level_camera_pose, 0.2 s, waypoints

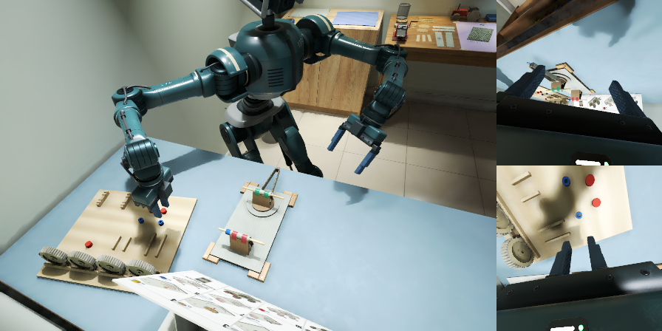R -296 604 479, -10 99 3, 33 0 94, 28. L 241 585 617, -50 82 -26, 46 0 -89, 110. Base. Camera 712, -6 69 72, 100 9 0
R426651370490599503533500594028 L560646404450582474546500411110 B500500500

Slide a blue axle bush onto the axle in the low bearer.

R421653371476597507532501595028
